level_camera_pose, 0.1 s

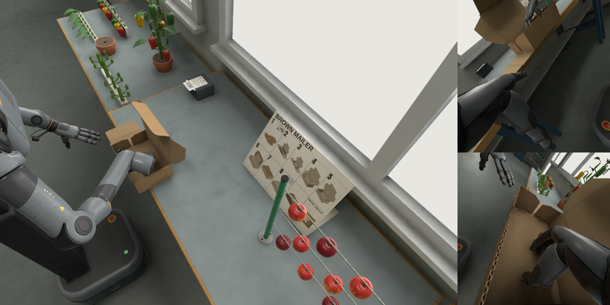R -343 1076 709, 1 100 1, -25 -1 97, 49, tips 17 14 124, 26 79 125, 6 80 124, -16 80 121. L -716 1125 883, 12 99 0, -99 12 -5, 96, tips 17 13 122, 33 -143 97, 6 -153 101, -22 -144 97. Base. Camera 1895, 1 80 60, 100 -2 0
R414769427501600501475499597049t500500500i500500500m500500500r500500500 L321781471512599500401512495096t500500500i500500500m500500500r500500500 B500500500

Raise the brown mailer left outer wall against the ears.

R414771427500600502475498597034t499505500i500502499m500501500 L325786470514599501402514488096i501497496r500501500
